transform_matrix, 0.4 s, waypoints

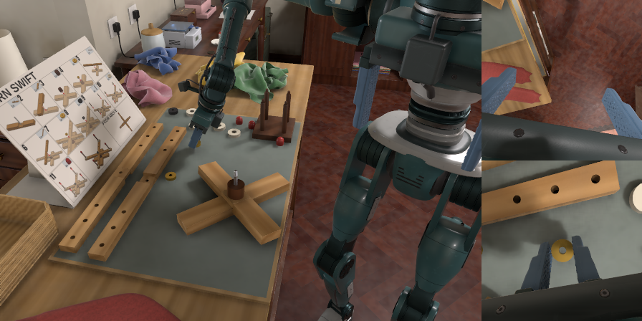R 301 -510 42, 19 -33 -92, -87 -49 0, 27. L 503 97 416, 0 0 -100, 0 100 0, 110. Base. Camera 890 199 645, -59 -54 -59, -67 74 0
right matrix: 0.451 -0.872 0.189 0.301 -0.806 -0.489 -0.333 -0.510 0.382 -0.002 -0.924 0.042; gripper: 0.027
left matrix: -1.000 -0.001 0.001 0.503 -0.001 1.000 0.000 0.097 -0.001 0.000 -1.000 0.416; gripper: 0.110
base: 0.000 0.000 0.000

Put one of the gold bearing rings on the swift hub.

right matrix: 0.466 -0.862 0.198 0.351 -0.798 -0.506 -0.327 -0.371 0.382 -0.005 -0.924 0.113; gripper: 0.000
